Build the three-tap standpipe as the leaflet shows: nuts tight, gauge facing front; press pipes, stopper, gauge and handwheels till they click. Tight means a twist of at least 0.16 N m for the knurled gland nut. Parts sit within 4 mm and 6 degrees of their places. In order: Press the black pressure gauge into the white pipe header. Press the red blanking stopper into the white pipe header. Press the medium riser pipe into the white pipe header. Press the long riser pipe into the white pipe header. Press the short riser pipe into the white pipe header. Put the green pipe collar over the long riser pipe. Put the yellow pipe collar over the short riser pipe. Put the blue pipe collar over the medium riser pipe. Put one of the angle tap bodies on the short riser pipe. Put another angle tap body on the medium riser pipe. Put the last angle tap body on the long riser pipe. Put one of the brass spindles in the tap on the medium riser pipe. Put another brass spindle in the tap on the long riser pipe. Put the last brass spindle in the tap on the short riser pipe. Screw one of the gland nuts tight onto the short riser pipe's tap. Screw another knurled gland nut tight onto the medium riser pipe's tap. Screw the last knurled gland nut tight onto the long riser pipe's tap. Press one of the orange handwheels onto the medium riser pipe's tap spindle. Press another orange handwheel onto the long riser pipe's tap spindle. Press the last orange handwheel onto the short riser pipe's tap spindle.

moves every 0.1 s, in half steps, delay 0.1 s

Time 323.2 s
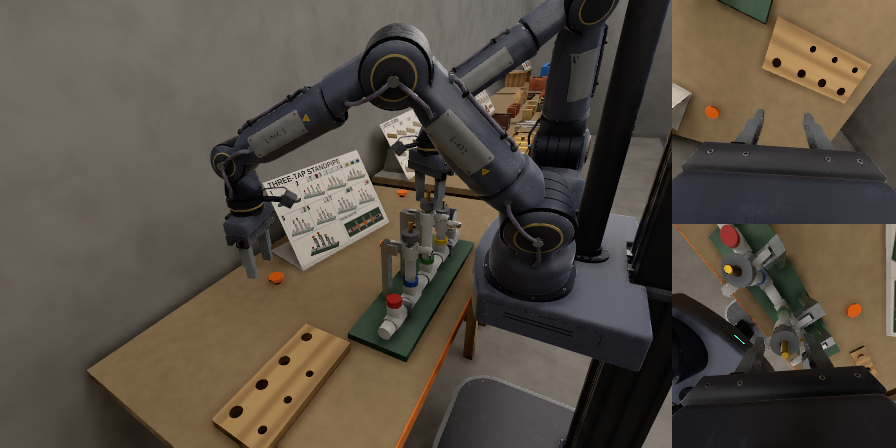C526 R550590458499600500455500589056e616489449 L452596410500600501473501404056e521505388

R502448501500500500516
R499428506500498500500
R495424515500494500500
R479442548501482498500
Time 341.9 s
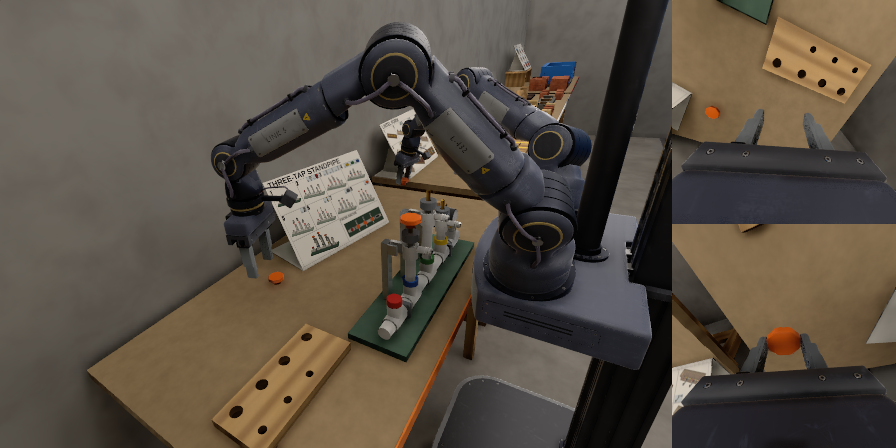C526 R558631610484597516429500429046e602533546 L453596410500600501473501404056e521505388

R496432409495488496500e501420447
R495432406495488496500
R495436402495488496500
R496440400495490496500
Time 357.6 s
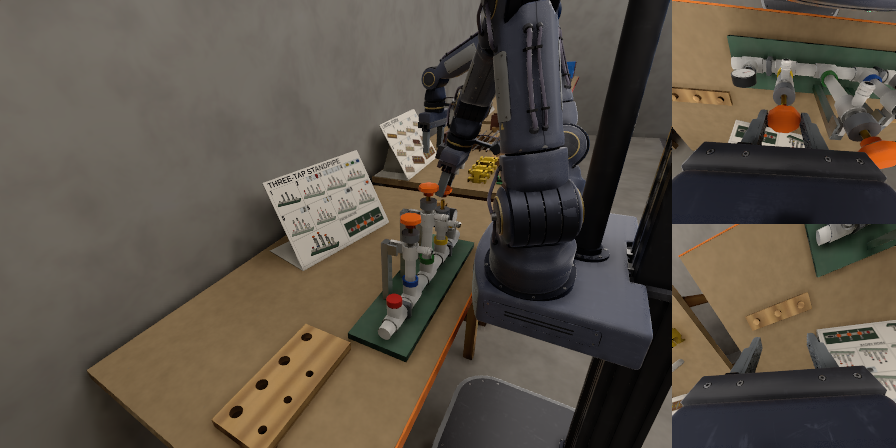C526 R577586561500600500424500435064e625491511 L564592481479597515445500417046e571485413

L502506496
L504506497
L504508497
L502510496
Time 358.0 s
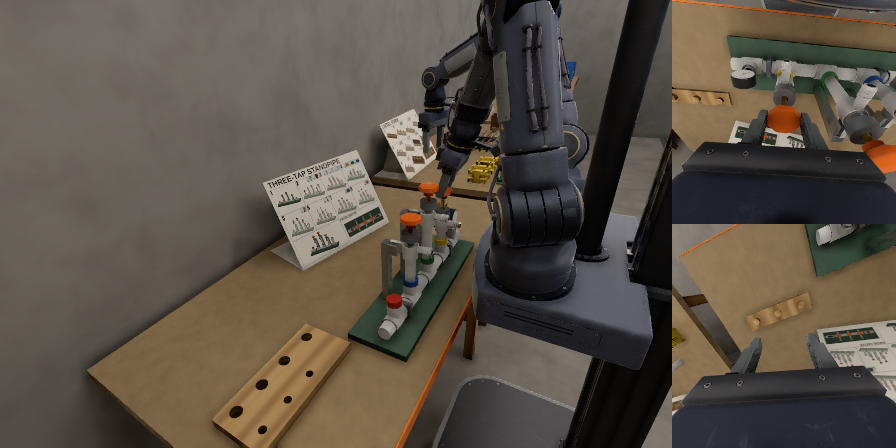C526 R577586561500600500424500435064e625491511 L565594481479597515445500417046e571486414

L500510496
L502510496
L501508498
L501508498
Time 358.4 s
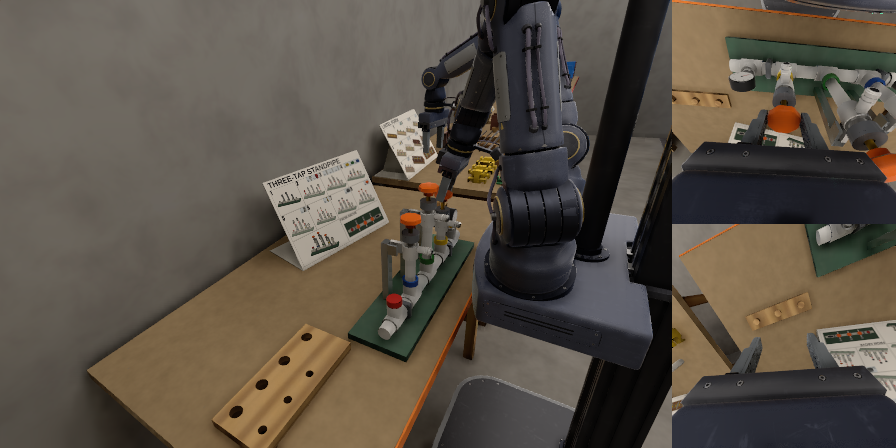C526 R577586561500600500424500435064e625491511 L565596481479597515445500417046e572486415

L501510498
L502510496
L500510496
L500510496
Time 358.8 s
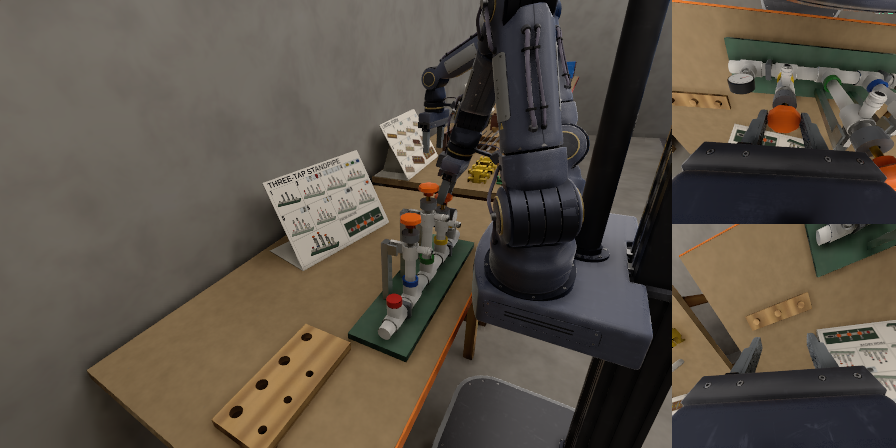C526 R577586561500600500424500435064e625491511 L565598481479597515445501417046e572486417

L500514496
L500516496500500500500
L499498497
L500496496
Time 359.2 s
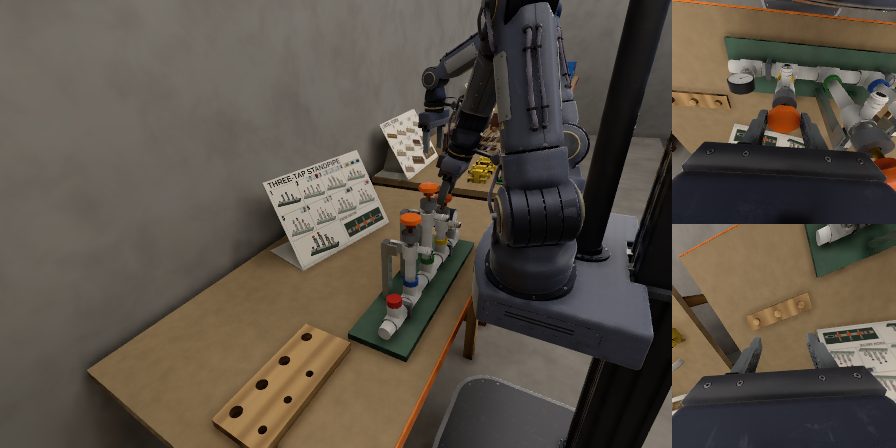C526 R577586561500600500424500435064e624491511 L565599481478596515445501417046e573486418

hold
L502498496
hold
hold
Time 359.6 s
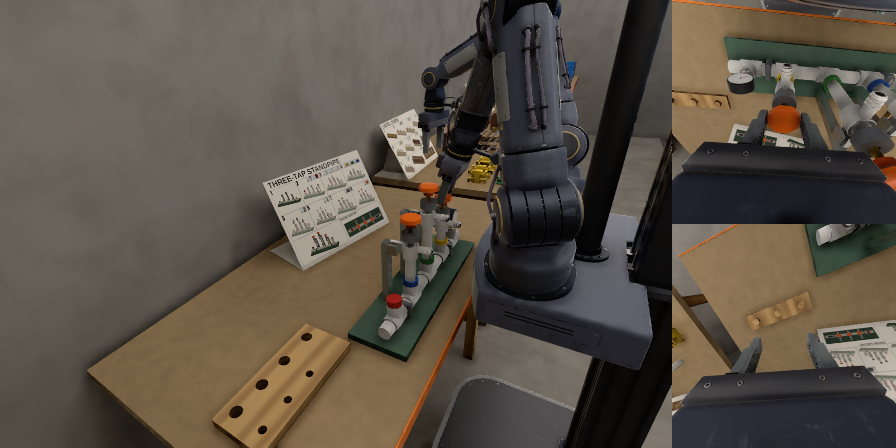C526 R577586561500600500424500435064e625491511 L565598481479597515445501417046e573486417

L500496496500500500518
hold
hold
hold
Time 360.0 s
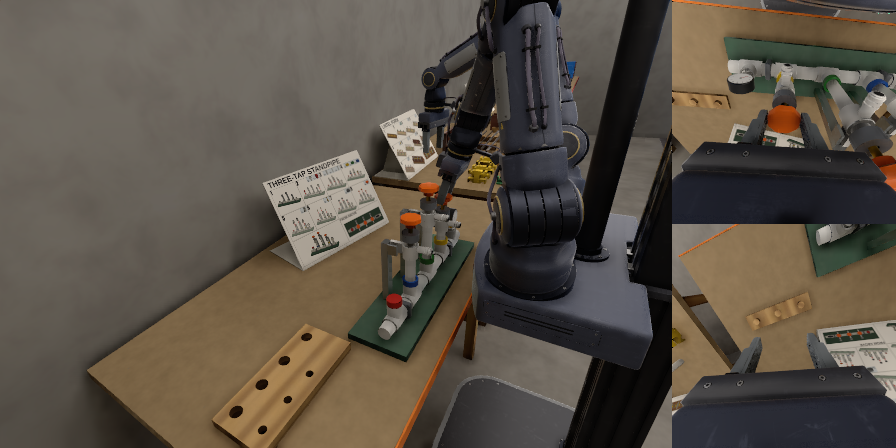C526 R577586561500600500424500435064e625491511 L565598481479597515445500417047e573486417

hold
hold
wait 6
L500472496
L501442489
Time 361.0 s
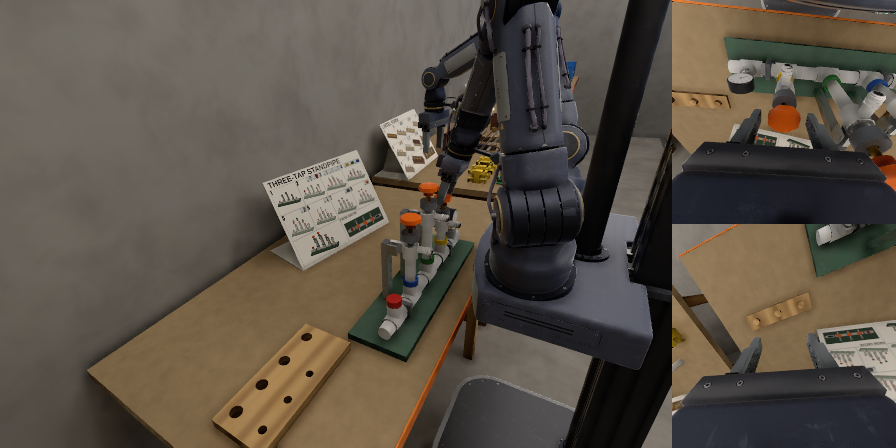C526 R577586561500600500424500435064e624491511 L565598481478597515445500417064e573486417

L511416474503500504500
L521408452503502504500
L527420431
L527436417498500499500
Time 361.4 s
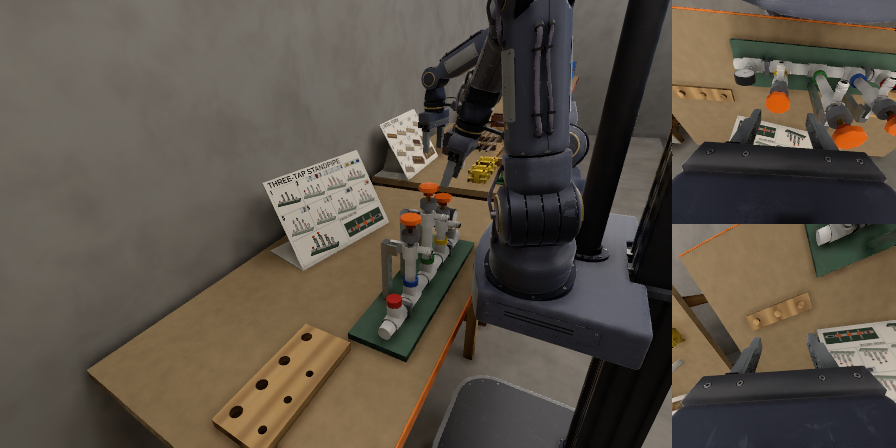C526 R577586561500600500424500435064e625491511 L568581474477596517444501417064e571483402

L524452425496498498500
L520458441
L511476468
L504492487
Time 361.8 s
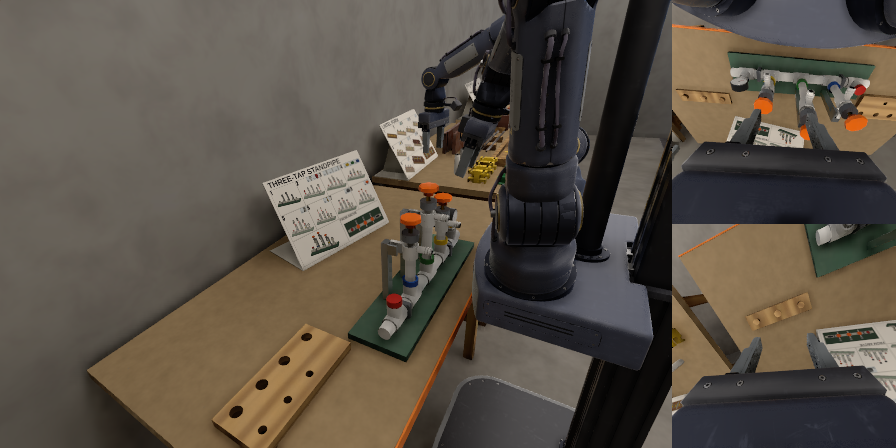C526 R576586561500600500424500435064e624491511 L572571461478596516444501417064e568483384

hold
hold
hold
hold
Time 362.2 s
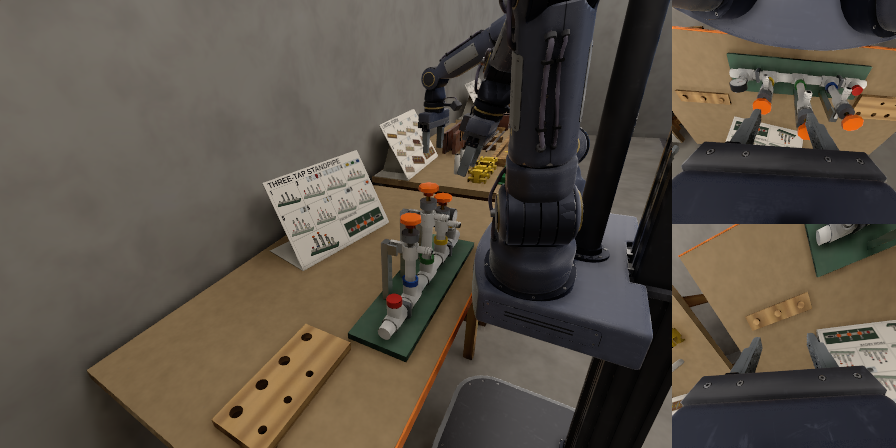C526 R576586561500600500424500435064e624491511 L572571461478596515445500417064e567483382

L502498496
hold
hold
hold
